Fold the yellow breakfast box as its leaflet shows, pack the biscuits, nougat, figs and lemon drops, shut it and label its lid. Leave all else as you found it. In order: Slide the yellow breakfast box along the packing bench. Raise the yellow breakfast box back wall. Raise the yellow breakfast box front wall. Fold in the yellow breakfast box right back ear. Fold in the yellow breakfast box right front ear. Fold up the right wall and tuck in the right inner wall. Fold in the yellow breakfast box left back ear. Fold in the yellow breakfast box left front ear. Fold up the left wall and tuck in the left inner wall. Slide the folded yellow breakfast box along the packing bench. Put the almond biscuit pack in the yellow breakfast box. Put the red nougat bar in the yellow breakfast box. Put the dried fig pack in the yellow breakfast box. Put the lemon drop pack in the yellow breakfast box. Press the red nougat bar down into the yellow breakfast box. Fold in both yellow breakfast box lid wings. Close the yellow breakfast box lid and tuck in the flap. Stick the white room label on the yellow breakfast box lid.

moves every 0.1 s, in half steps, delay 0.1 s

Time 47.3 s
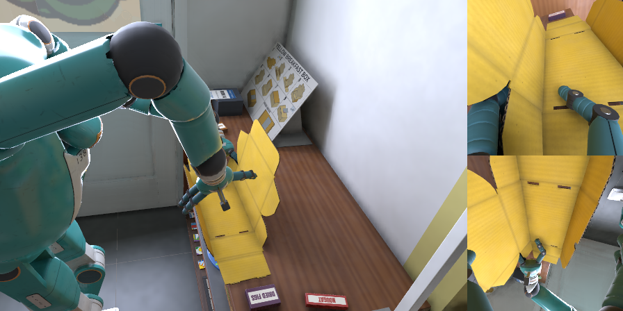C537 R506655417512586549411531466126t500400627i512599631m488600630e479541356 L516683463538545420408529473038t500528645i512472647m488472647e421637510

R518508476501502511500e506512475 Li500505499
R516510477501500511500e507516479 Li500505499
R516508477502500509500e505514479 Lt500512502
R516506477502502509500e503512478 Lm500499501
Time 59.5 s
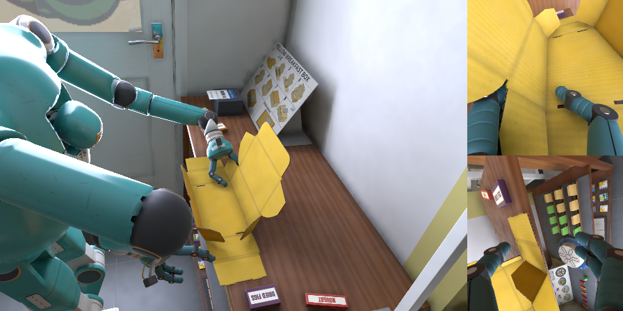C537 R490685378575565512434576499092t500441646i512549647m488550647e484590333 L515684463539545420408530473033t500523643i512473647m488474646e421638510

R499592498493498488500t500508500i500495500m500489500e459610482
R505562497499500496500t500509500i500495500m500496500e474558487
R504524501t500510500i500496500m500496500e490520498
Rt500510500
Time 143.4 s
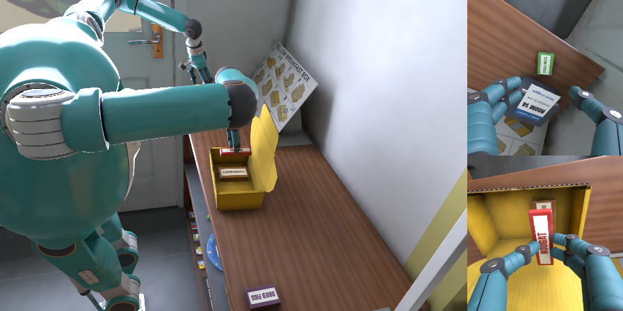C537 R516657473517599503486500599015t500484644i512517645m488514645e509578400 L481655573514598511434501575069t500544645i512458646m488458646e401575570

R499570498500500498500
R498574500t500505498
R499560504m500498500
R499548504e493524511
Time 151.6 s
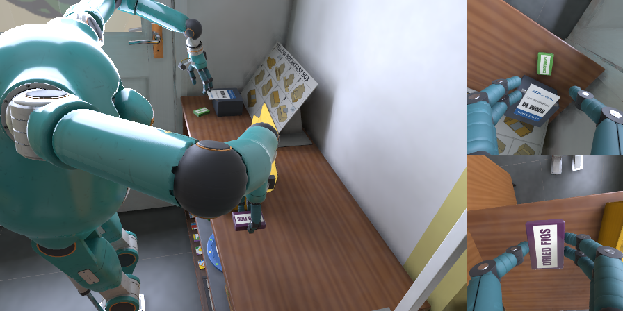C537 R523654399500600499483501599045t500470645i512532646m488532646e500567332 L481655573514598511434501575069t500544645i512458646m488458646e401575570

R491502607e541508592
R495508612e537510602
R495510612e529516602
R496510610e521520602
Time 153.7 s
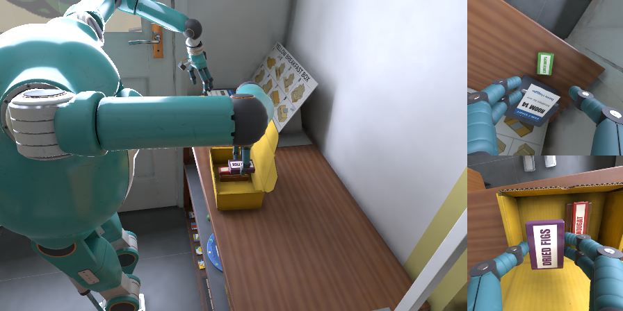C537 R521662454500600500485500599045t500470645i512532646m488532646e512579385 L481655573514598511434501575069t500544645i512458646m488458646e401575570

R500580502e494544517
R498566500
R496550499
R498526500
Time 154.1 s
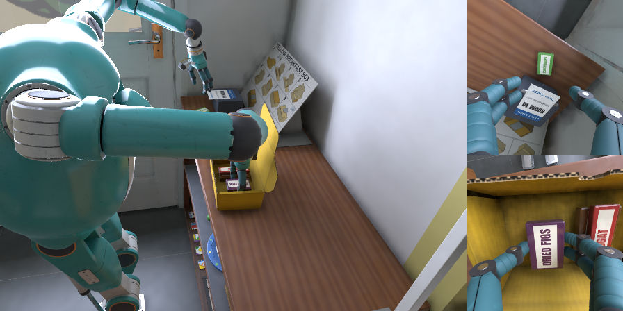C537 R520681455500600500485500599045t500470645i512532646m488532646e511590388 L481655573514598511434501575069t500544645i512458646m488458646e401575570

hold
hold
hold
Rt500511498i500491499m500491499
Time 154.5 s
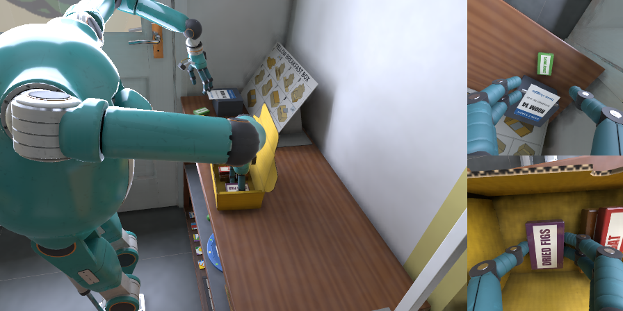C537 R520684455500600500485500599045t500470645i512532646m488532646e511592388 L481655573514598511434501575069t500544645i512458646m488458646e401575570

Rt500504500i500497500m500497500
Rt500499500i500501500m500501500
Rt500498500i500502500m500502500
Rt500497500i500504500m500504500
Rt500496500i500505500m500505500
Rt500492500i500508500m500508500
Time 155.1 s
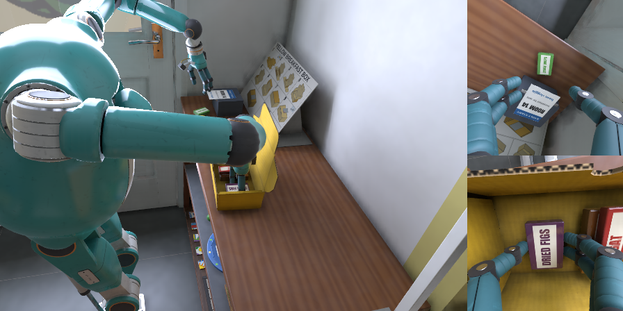C537 R520684455500600500485500599049t500467646i512533646m488533646e511592388 L481655573514598511434501575069t500544645i512458646m488458646e401575570

Rt500491500i500509500m500508500
Rt500491499i500508500m500508500
R500502498t500493499i500506500m500506500
hold
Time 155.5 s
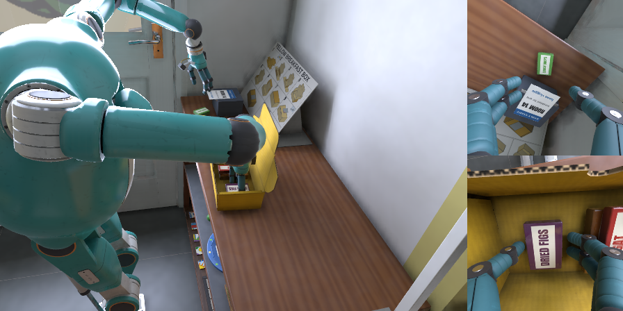C537 R520684455500600500485500599063t500460646i512540646m488540646e511592389 L481655573514598511434501575069t500544645i512458646m488458646e401575570

R500500498t500499500i500500501m500500501
R501490496t500505500i500497500m500496500
R499452496t500512500i500491500m500491500
R499410498t500517498i500487499m500487499
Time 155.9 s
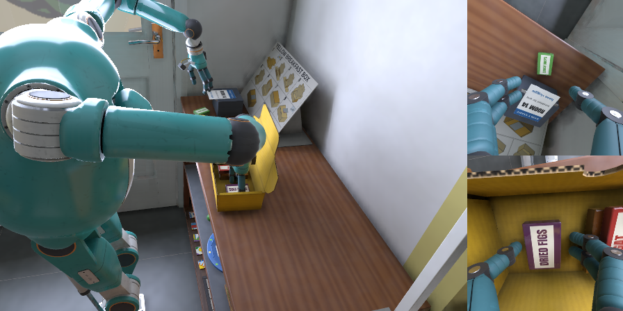C537 R520683454500600500485500599067t500458645i512542647m488542647e511592388 L481655573514598511434501575069t500544645i512458646m488458646e401575570

R497392497t500498500i500499500m500499500e507428479
R496400485e505430472
R497422444t500490501m500506500e505442437
R497450401m500503500e502456400
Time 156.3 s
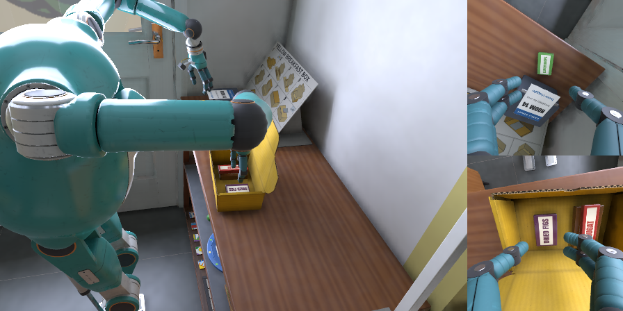C537 R520662453501600500485500599055t500464645i512536646m488536646e513578383 L481655573514598511434501575069t500544645i512458646m488458646e401575570

R496466380e495464384
R494474379e485470385
R492478381e476474387
R492478389e468474395
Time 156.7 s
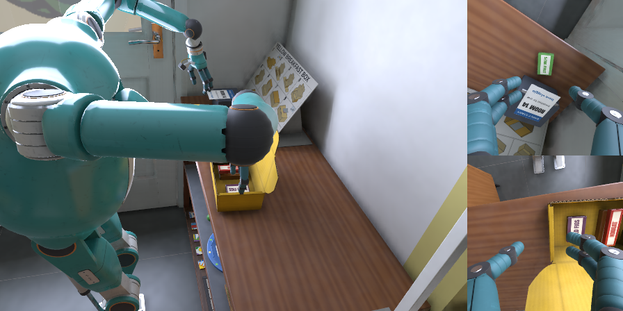C537 R518653428501600500485500599061t500460645i512538646m488538646e511569359 L481655573514598511434501575069t500544645i512458646m488458646e401575570

R494488433
R499496477
hold
hold
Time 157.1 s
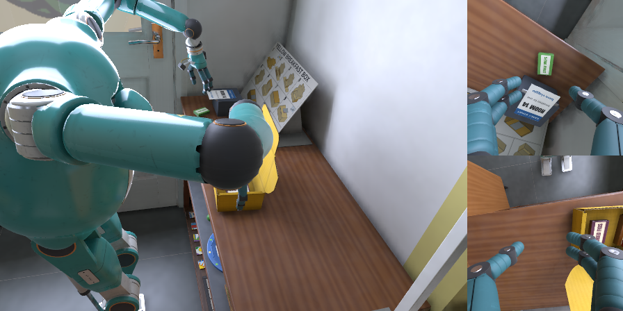C537 R517650413501600500485500599061t500460645i512538646m488538646e506565344 L481655573514598511434501575069t500544645i512458646m488458646e401575570

hold
hold
L494538499500502500500
L492578498500504500500
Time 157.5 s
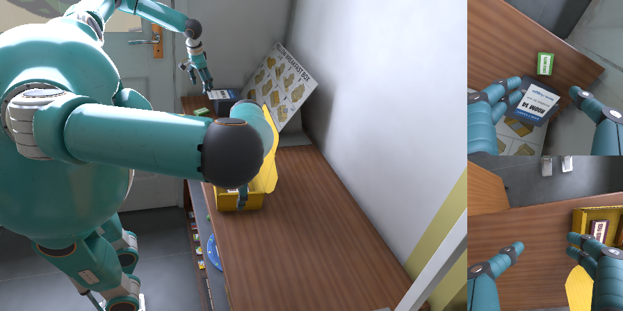C537 R517650413500600500485500599061t500460645i512538646m488538646e506565344 L481655573514598511434501575069t500544645i512458646m488458646e401575570

L497588497500504502500
L502574499
L504562499502502500500
L508552500
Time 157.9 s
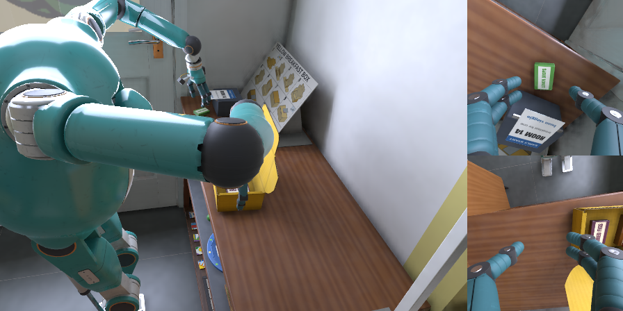C537 R517650413500600500485500599061t500460645i512538646m488538646e506566344 L480672573513599510436500577069t500544645i512458646m488458646e404585570

L508550500
L508544500
L506526499
L502508500
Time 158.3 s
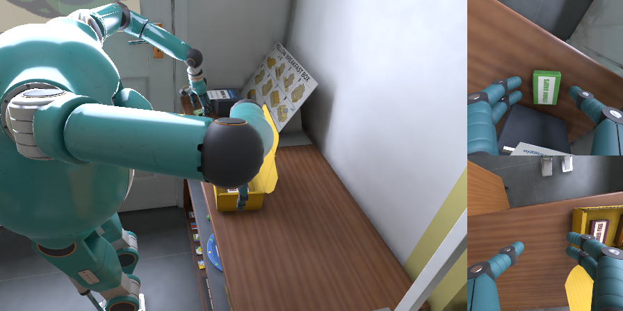C537 R517650413501600500485500599061t500460645i512538646m488538646e506565344 L482683573513599511437500577069t500544645i512458646m488458646e407594570

hold
hold
Lt500492500i500508500m500508500
Lt500488500i500512500m500512500
Lt500488500m500512500
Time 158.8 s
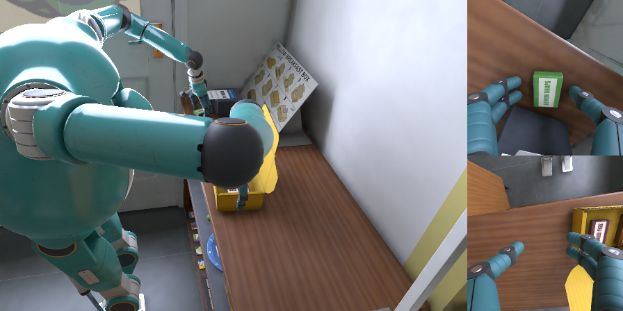C537 R517650413500600500485500599061t500460645i512538646m488538646e506565344 L482684573513599511437500577067t500542645i512458646m488459646e407594569

Lt500488500i500512500m500512500
Lt500489500i500512500m500511500
Lt500497500i500502500m500502500
Lt500493498i500505499m500505499
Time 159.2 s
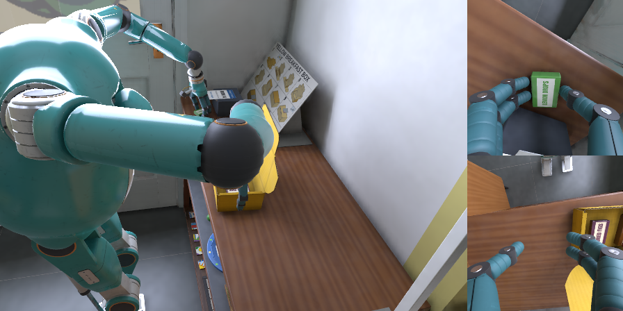C537 R517650413500600500485500599061t500460645i512538646m488538646e506566344 L482684573513599511437500577038t500528646i512471646m488473647e407594569

Lt500488496i500508498m500510497
L500502500t500485495i500510498m500512497
Lt500485495i500512497m500513496
Lt500488496i500510498m500512497
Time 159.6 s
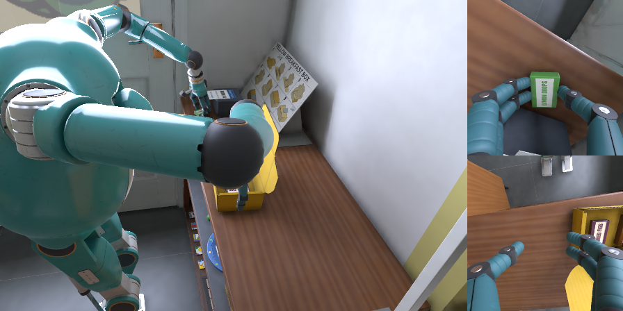C537 R517650413500600500485500599061t500460645i512538646m488538646e506566344 L482684573513599511437500577035t500526645i512473646m488474646e407594569

Lt500489497i500509498m500511497
Lt500490498i500508499m500510498
Lt500488497i500509498m500511497
L492488498t500486496i500511498m500512497
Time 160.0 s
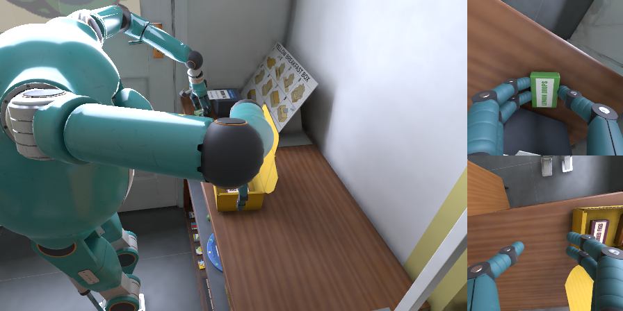C537 R517650413500600500485500599061t500460645i512538646m488538646e506565344 L482684573513599511437500577035t500526645i512473646m488474646e407594569

L477462492m500513497
L471432491t500490497i500507499m500509498
L475412494m500510498
L488410481498506500500t500488496i500509498m500511497
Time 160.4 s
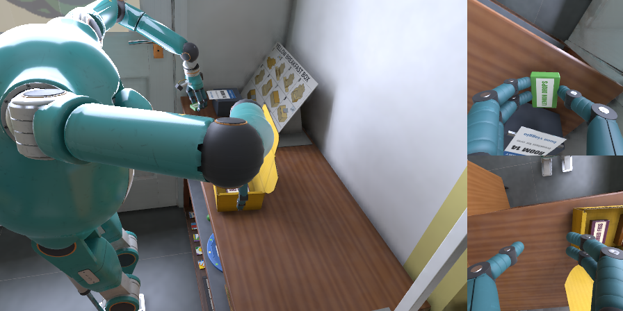C537 R517650413501600500485500599061t500460645i512538646m488538646e506565344 L477674572513598511437500577035t500526645i512473646m488474647e403587570

L512424458498514500500t500486496i500510498m500512497
L532442436500520500500t500486495i500511497m500513496
L547458419500526500500t500488496i500509498m500511497
L550470411500530502500t500491497i500507498m500509497
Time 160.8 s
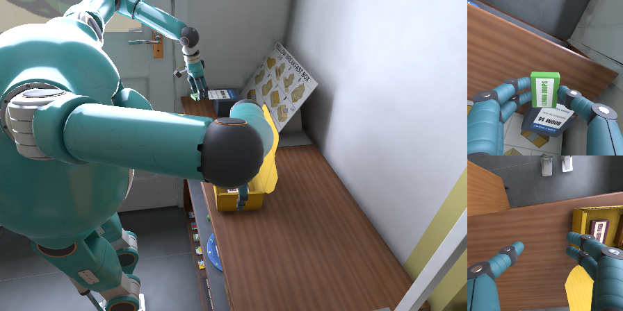C537 R517650413500600500485500599061t500460645i512538646m488538646e506566344 L481658561515598510446500584035t500526645i512473646m488474646e401577570

L550480411500530502500m500509498
L550484411500530500500
L551486408500528500500t500490497e570538490
L552490406500526500500
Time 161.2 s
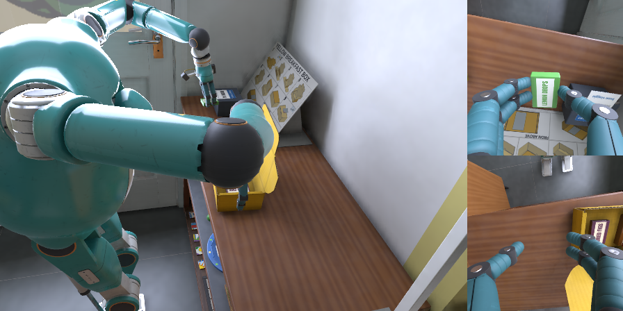C537 R517650413501600500485500599061t500460645i512538646m488538646e506565344 L492654541516599506467500594035t500526645i512473646m488474646e413587570

L552496404498524500500
R500500500 L549502407498518500500
L544504406500514500500
L538506402500508500500
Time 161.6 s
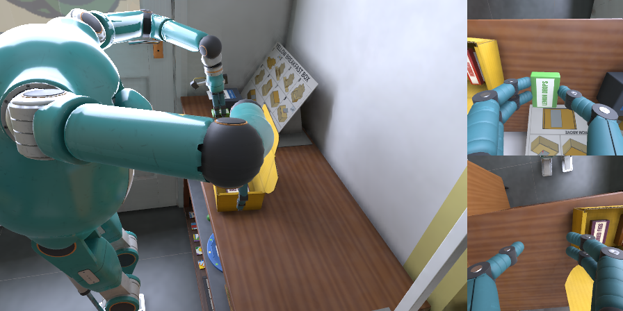C537 R517650413501600500485500599061t500460645i512538646m488538646e506565344 L503653519517599503483500598035t500526645i512473646m488474646e431595564

L535508399
L531506396
L530506392
L530508394
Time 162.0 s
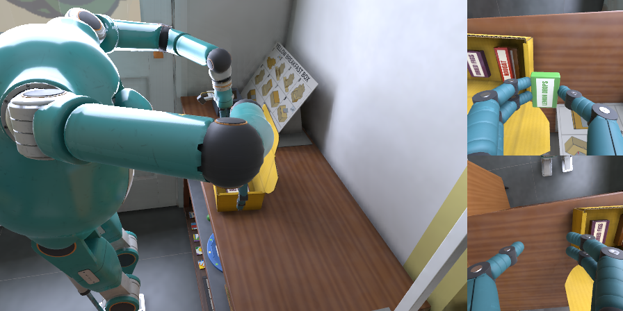C537 R517650413501600500485500599061t500460645i512538646m488538646e506565344 L510654496517599503485500599035t500526645i512473646m488474646e449603553

L527510396500502498500
L526510395
L523510397
L523510398
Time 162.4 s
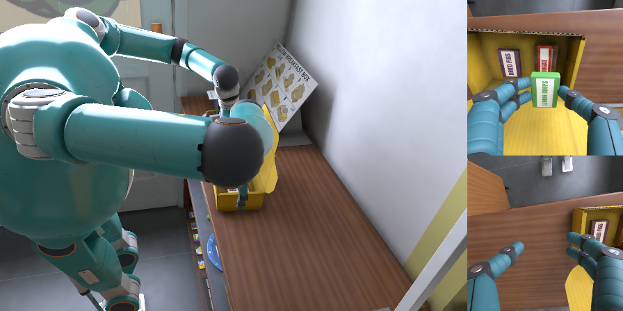C537 R517650413501600500485500599061t500460645i512538646m488538646e506565344 L516657473517598503486500599035t500526645i512473646m488474646e465608536

L521508396
L516506415t500489497i500507498
L508500459t500490498
hold
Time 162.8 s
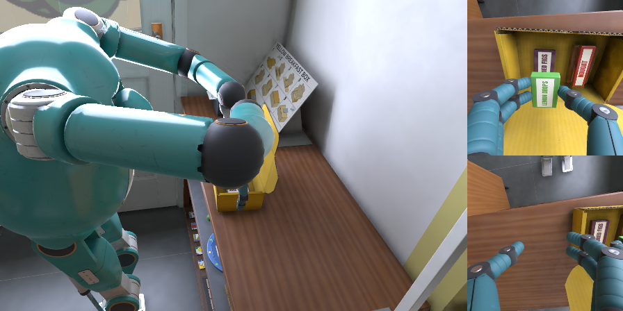C537 R517650413500600500485500599061t500460645i512538646m488538646e506565344 L520658453517598503486499599035t500526645i512473646m488474646e475610518

Li500507499
Lt500490497
hold
L500508500
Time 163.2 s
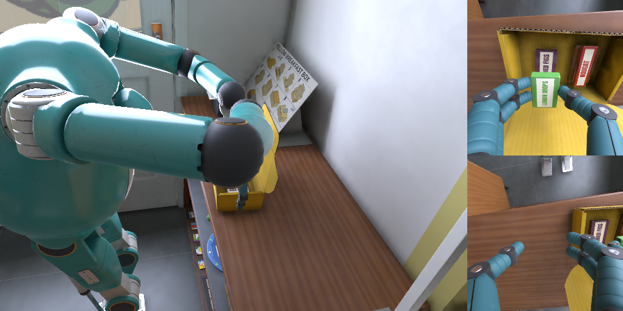C537 R517650413501600500485500599061t500460645i512538646m488538646e506565344 L520658453517598503486500599035t500526645i512473646m488474646e475610517

L499544504
L499580506500500502500
L497582505
L499562504t500489497i500508498m500510497
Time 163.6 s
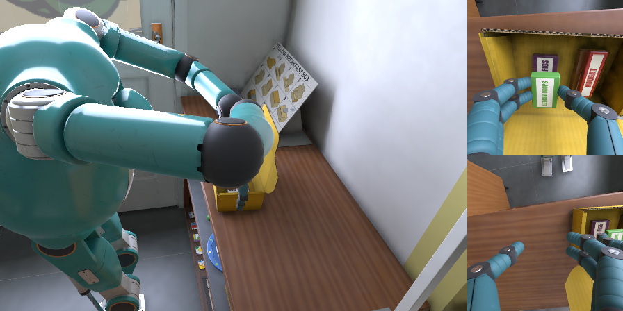C537 R517650413500600500485500599061t500460645i512538646m488538646e506566344 L519670454516599503486500599035t500526645i512473646m488474647e473614517

L500548502t500490497i500507498m500509498
L500540502
L500524500
L500508500
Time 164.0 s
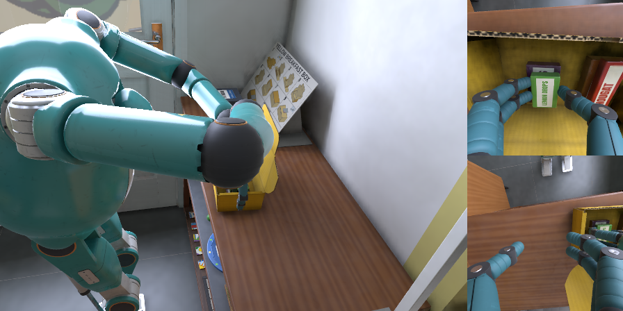C537 R517650413501600500485500599061t500460645i512538646m488538646e506565344 L519680455517599502486500599035t500526645i512474646m488474646e470619517

Lt500488496i500508498m500510497
Lt500486496i500509498m500511497
Lt500489497i500507499m500509498
Lt500496500i500502500m500503500
Lt500501500i500499500m500499500
Lt500502500i500498500m500498500
Lt500503500i500496500m500496500
Lt500504500i500495501m500495500
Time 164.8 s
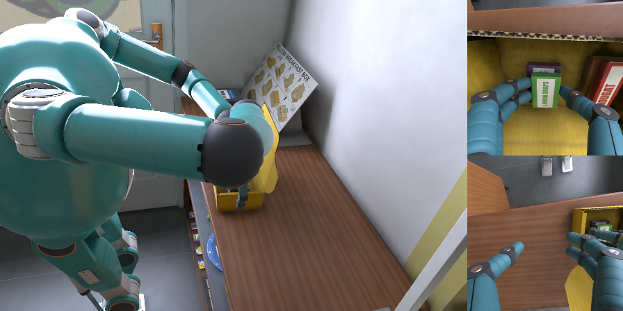C537 R517650413500600500485500599061t500460645i512538646m488538646e506566344 L519680454517599502486500599038t500529646i512473645m488473647e470620517

Lt500508500i500489501m500493500
Lt500506500i500487502m500494500
Li500486502
Li500487502
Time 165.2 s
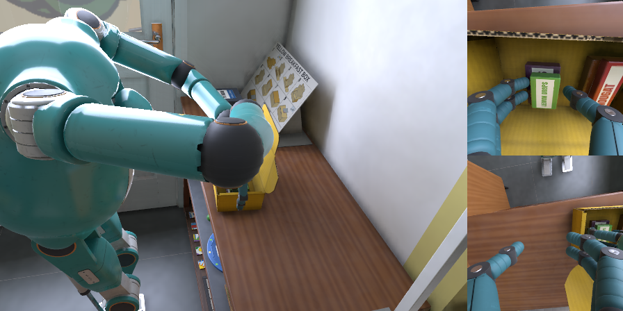C537 R517650413501600500485500599061t500460645i512538646m488538646e506565344 L519680455517599502486500599051t500535646i512468645m488466647e470620517

Li500496501
L500496498i500504500
L500488498
L502450499i500505500
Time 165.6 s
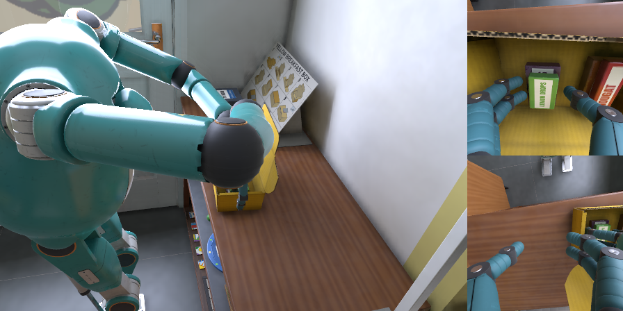C537 R517650413501600500485500599061t500460645i512538646m488538646e506565344 L519680454517599502486500599055t500536646i512461647m488465647e470620517

L501412502
L495402519
L484414539
L472440573e477466570
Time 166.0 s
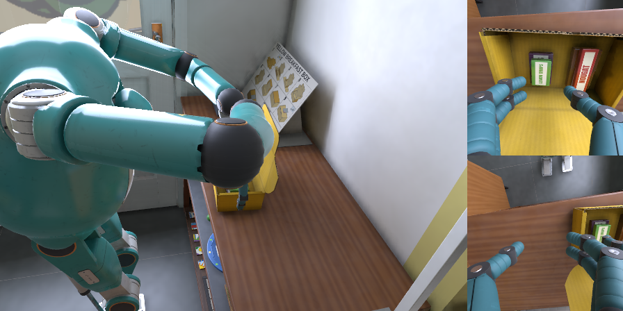C537 R517650413501600500485500599061t500460645i512538646m488538646e506565344 L519662457517598502486500599054t500536646i512465647m488465647e473613520

L465466603e455474592
L462480612
L465484611
L466482615
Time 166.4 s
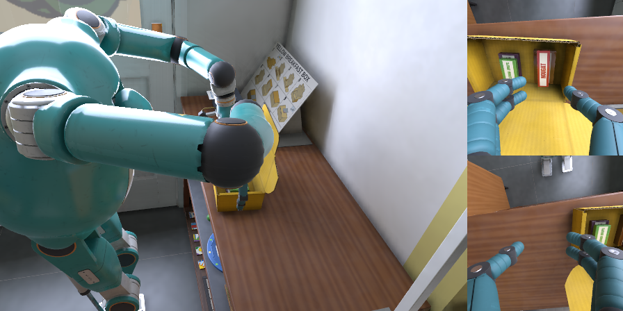C537 R517650413500600500485500599061t500460645i512538646m488538646e506566344 L511654479517599502486500599054t500536646i512465647m488465647e464607538

L463482619
L460480622
L460480612
L475488568
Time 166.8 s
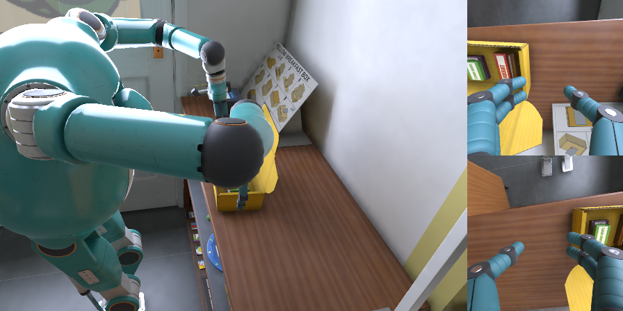C537 R517650413501600500485500599061t500460645i512538646m488538646e506565344 L503650505517599502486500599054t500536646i512465647m488465647e445600557

L493496521
hold
hold
L500500500 B499501500
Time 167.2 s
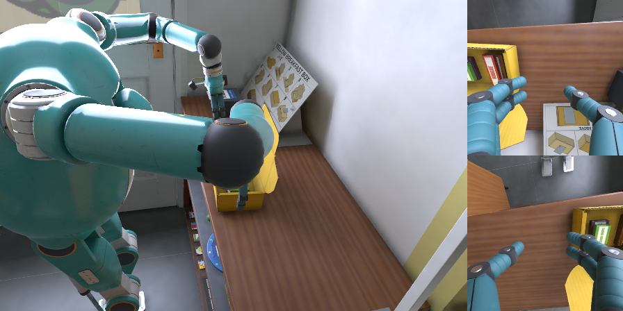C537 R517650413500600500485500599061t500460645i512538646m488538646e506566344 L501649511517599502486500599054t500536646i512465647m488465647e438597561

B493505496
B483513489
B473521482
B467526479
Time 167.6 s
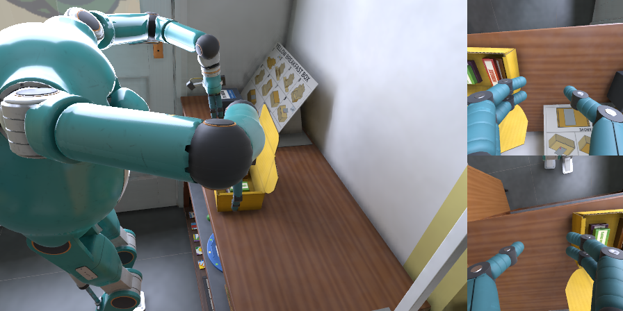C537 R512651413500600500487500599061t500460645i512538646m488538646e501566344 L498649511516599502488500599054t500536646i512465647m488465647e436597563

B467525480
B474520484
B486511491
hold
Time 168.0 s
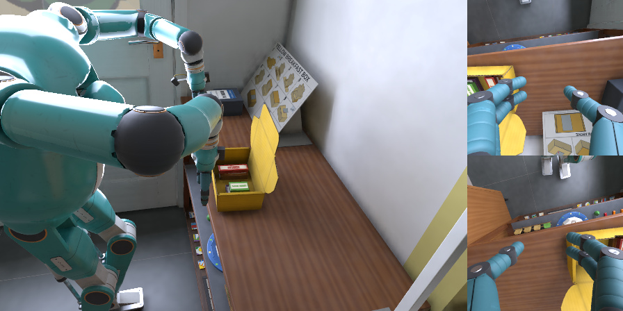C537 R494650415501600500493500600061t500460645i512538646m488538646e480565347 L486648514517599501493500600054t500536646i512465647m488465647e428597568

hold
hold
hold
hold
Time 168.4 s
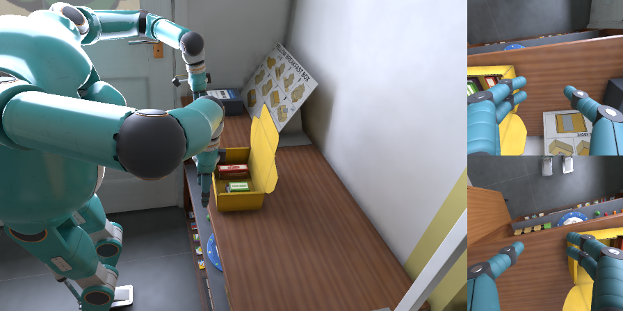C537 R496650415500600500493500600061t500460645i512538646m488538646e479566347 L487649513517599501493500600054t500536646i512465647m488465647e428597569

hold
hold
R541508511 L542506503
R577514523 L578512505
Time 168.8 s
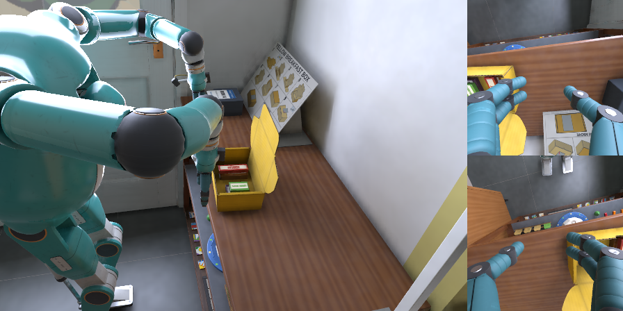C537 R496650415501600500493500600061t500460645i512538646m488538646e479565347 L488649513517599501493500600054t500536646i512465647m488465647e428597569

R579514525500502500500 L581514503500498500500
R563510522498504500500 L569510501502496500500
R555508523498504498500 L559508497502496498500
R546508526498504498500 L550508492502496498500
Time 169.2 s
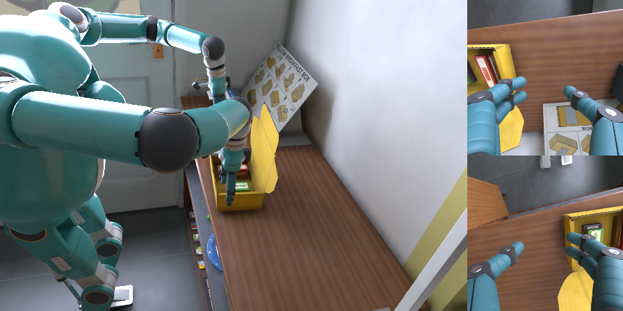C537 R513653420500600499495501600061t500460645i512538646m488538646e483570355 L505651514516599502491499600054t500536646i512465647m488465647e438599562

R527506533498508500500e511504542 L536504477502492498500
R508504538498510500500 L520502465502490500500
R502500525498508498500 L506500473502492500500
R499502508
